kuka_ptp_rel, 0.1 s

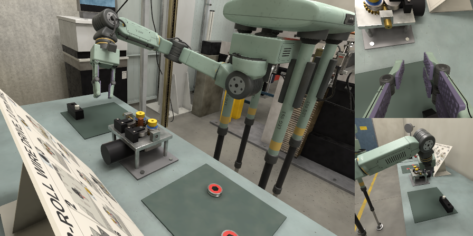R joints 85 98 -73 93 -55 84 -71, 703 -202 142, 27 49 -83, 96 -16 22, 30. Torso joints 617. Base. Camera 958 459 390, -60 -68 -43, -77 63 9

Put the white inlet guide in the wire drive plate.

PTP_REL {A1 0.55, A2 1.57, A3 -0.56, A4 1.80, A5 -2.75, A6 -1.59, A7 1.67}
